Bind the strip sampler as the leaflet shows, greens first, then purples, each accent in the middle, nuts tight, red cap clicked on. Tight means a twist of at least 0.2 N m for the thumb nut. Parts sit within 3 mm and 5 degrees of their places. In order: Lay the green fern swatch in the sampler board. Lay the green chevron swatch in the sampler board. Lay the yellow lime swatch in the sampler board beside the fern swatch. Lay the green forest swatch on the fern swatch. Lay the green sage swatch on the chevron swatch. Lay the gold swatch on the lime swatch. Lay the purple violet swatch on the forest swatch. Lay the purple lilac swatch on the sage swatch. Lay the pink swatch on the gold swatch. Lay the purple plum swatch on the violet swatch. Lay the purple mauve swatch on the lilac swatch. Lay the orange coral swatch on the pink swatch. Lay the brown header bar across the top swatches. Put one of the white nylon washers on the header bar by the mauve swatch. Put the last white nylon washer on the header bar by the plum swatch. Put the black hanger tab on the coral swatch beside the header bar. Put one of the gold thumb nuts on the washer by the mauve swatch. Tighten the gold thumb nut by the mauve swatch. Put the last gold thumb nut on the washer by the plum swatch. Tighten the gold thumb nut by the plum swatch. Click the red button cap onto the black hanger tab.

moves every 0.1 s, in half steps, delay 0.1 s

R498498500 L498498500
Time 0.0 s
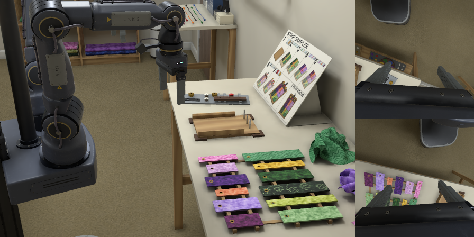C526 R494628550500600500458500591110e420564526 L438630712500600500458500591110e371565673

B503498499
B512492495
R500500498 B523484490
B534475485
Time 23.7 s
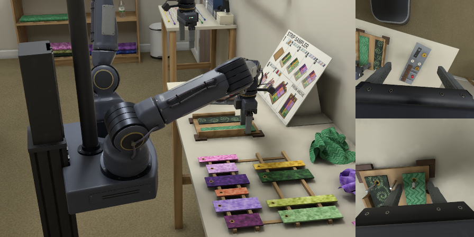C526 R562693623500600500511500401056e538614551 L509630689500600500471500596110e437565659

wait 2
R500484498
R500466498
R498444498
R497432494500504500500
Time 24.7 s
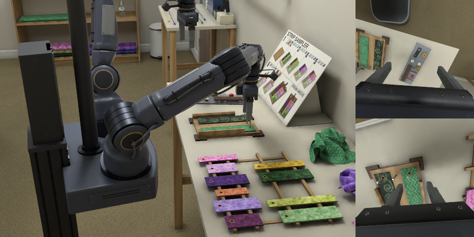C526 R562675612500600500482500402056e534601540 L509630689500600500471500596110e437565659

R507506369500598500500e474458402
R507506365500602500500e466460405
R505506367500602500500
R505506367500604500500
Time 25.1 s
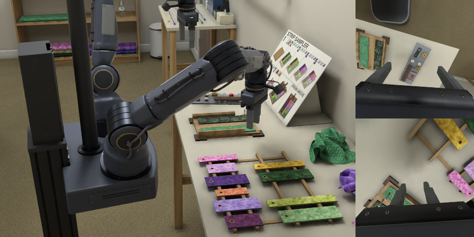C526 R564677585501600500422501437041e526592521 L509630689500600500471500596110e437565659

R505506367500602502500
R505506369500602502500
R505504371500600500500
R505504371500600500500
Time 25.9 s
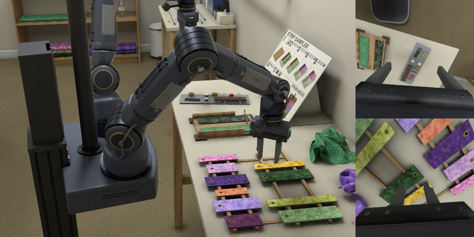C526 R567679535501600500423500563041e506580503 L509630689500600500471500596110e437565659

R505504385500588500500e484500476
R504506395498582500500
R502518421498562500500
R502528443500544500500
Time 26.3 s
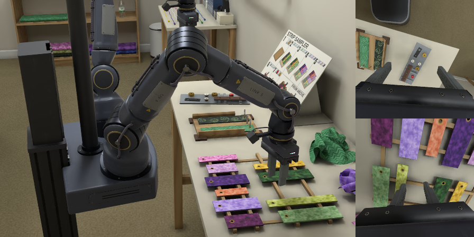C526 R568681512500600500474500596041e503580499 L509630689500600500471500596110e437565659

R501530472500522500500
R499524488500510500500
R498514498
hold
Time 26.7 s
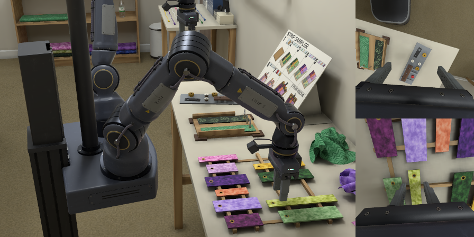C526 R569687506500600500489500599041e506582498 L509630689500600500471500596110e437565659

hold
hold
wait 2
R498498502
hold
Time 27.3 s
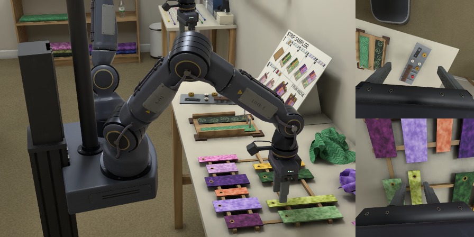C526 R568687506500600500488500599041e506582498 L509630689500600500471500596110e437565659

hold
hold
R498512500
R498526500
R498530500
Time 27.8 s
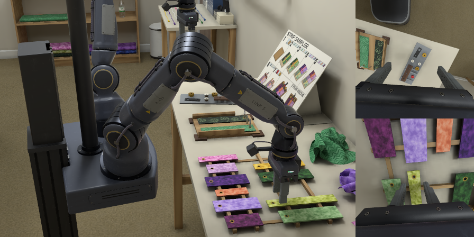C526 R568690507500600500488500599041e507583497 L509630689500600500471500596110e437565659

R498522500
R498512500
hold
hold
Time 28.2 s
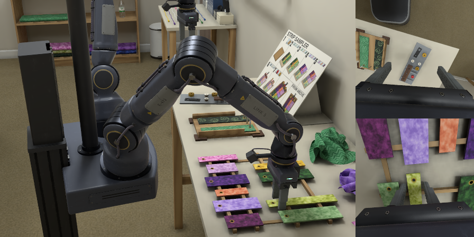C526 R568693507500600500488500599041e509584497 L509630689500600500471500596110e437565659

R498498500500500500485
hold
hold
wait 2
R498488500
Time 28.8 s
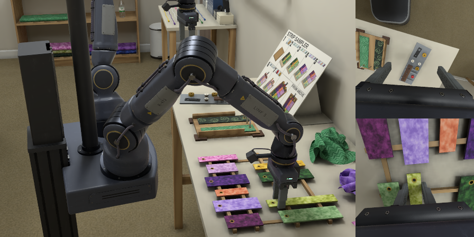C526 R568693507500600500488500599031e509584497 L509630689500600500471500596110e437565659

R498476500
R500458500
R498450500
R498446500
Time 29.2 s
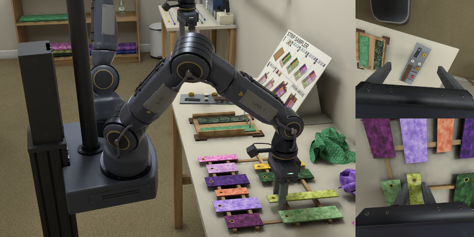C526 R568685507500600500488500599031e505581498 L509630689500600500471500596110e437565659

R498454500
R498464500
R498478500
R498488500
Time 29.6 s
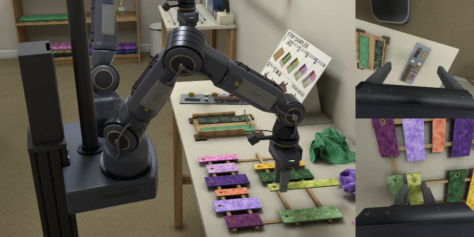C526 R568678507500600500488500599031e502579499 L509630689500600500471500596110e437565659

hold
hold
hold
R498500516500488500500
R496500537500474500500
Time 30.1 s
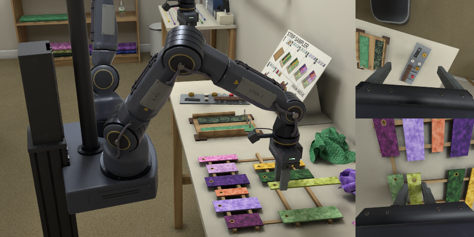C526 R568678508500600500486500599031e502579499 L509630689500600500471500596110e437565659

R494498565500454498500
R493496587500438498500
R491498611500422500500
R491498628500410500500e532512517
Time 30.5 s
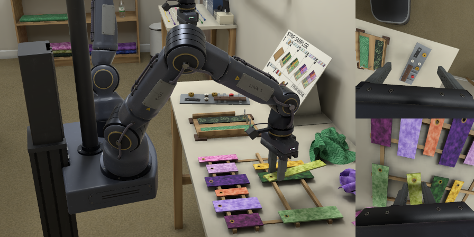C526 R567678525500600500447500585031e504578502 L509630689500600500471500596110e437565659

R491498634500406500500
R489498636500404500500
R490498640500402500500
R490496640500402500500
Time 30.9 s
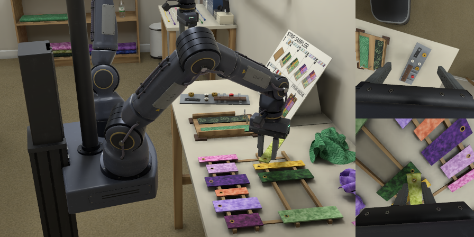C526 R566678552500600500405500532031e513582508 L509630689500600500471500596110e437565659

R490496638502402500500
R489498634502406500500
R490498638502402500500e559546565
R490498640500402498500e558550575
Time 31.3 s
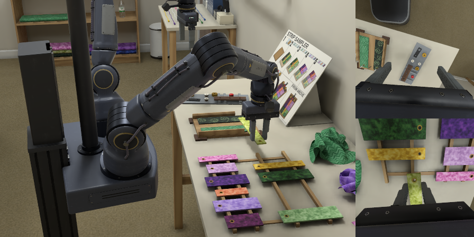C526 R564678584499600500410499456031e525589520 L509630689500600500471500596110e437565659

R489498634500404498500
R489498636502402500500
R491498636502402500500
R491498630502408498500
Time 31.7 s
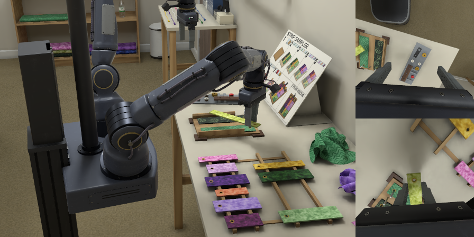C526 R562678609499600500451500413031e533600538 L509630689500600500471500596110e437565659

R490498620502416498500
R492500601500426500500
R494508577500442500500
R495518551502462498500
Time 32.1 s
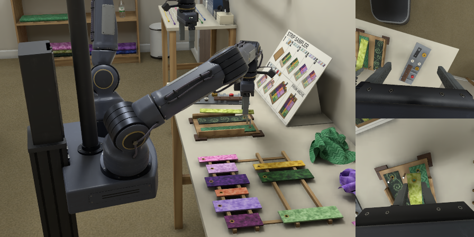C526 R561678630500600499502499400031e535609557 L509630689500600500471500596110e437565659

R498524524502482498500
R499524508
R500516498
hold
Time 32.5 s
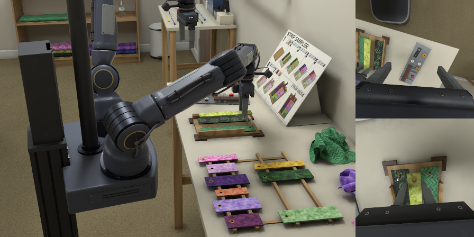C526 R561683634500600500510500401031e535612561 L509630689500600500471500596110e437565659

hold
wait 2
R500498498500498500500
hold
R500502496
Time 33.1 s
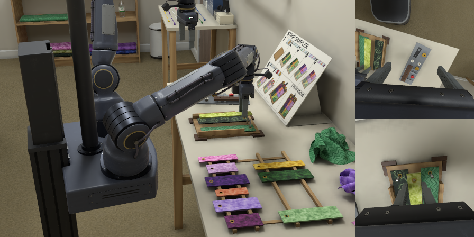C526 R561683634500600500511500401031e535612561 L509630689500600500471500596110e437565659

R500506496
R500510496
R498518498
R498528498e508522501
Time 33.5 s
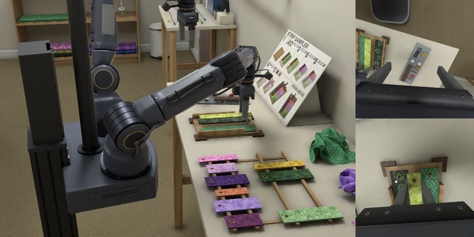C526 R561685634500600500511500401031e535613560 L509630689500600500471500596110e437565659

R498534498
R498530498
R500518498500498500515
R500508498500498500506
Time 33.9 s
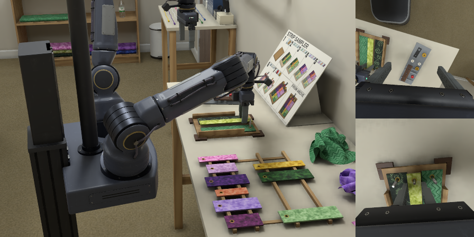C526 R561691634500600500511500401031e537616561 L509630689500600500471500596110e437565659

hold
hold
hold
hold
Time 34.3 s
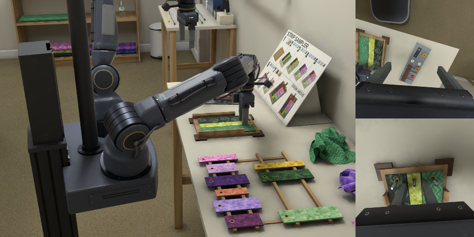C526 R561692634500600500512500401037e537616561 L509630689500600500471500596110e437565659

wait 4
R500500496
hold
hold
R498498496
hold
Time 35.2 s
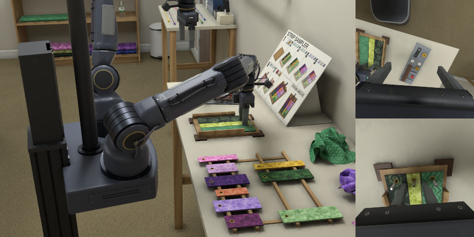C526 R561692633500600500512500401037e537616560 L509630689500600500471500596110e437565659

R498494498
R500482498
R500464498
R498442496500502500500
